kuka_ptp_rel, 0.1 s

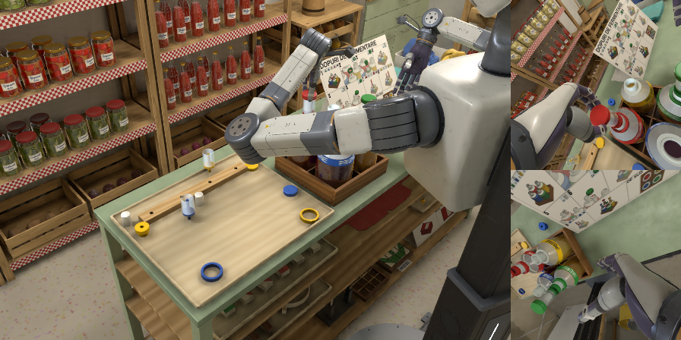R joints 72 41 -66 61 -73 98 -115, 576 -223 269, -58 75 -33, 37 -13 -92, 96, tips 15 -12 123, 21 106 124, 4 106 125, -13 107 122, -28 104 102. L joints 58 38 -49 111 49 -87 36, 567 127 295, 1 0 -100, -94 34 -1, 37, tips 15 -19 124, 23 -73 125, 5 -71 125, -10 -43 56, -22 -42 51. Torso joints 767. Base. Camera -549 753 963, 74 -30 -61, -37 -93 0

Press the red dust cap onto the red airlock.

L: PTP_REL {A1 -0.15, A2 0.09, A3 -0.01, A4 0.06, A5 -0.07, A6 0.13, A7 0.00}
L: GRIP(22.8)
